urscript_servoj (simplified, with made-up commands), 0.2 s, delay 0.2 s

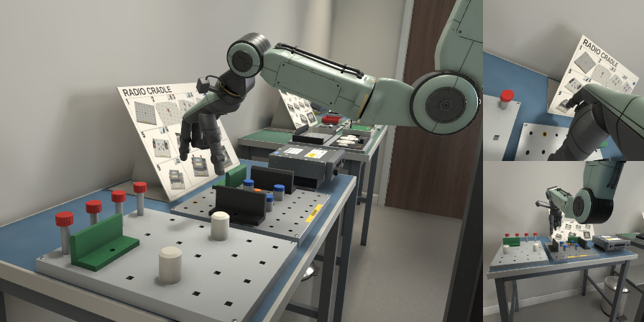R joints 44 7 100 -19 -75 32, 438 -408 941, 1 0 -100, 24 -97 0, 83, tips 20 -14 147, 20 125 148, 8 52 89, -13 49 79. Torso joints 789. Base. Camera 737 384 1157, -44 -87 -24, -90 44 5
servoj([0.7618, 0.1248, 1.7459, -0.3329, -1.3134, 0.5596])
rq_move(71)
set_thumb([0.020, -0.014, 0.147])
set_index([0.020, 0.125, 0.148])
set_middle([0.008, 0.052, 0.089])
set_ring([-0.013, 0.049, 0.079])
set_torso([0.789])
set_base([0.000, 0.000, 0.0000])

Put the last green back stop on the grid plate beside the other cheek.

servoj([0.7491, 0.1571, 1.7095, 0.0511, -1.2211, -0.0389])
set_index([0.020, 0.126, 0.148])
set_base([0.000, 0.000, 0.0004])
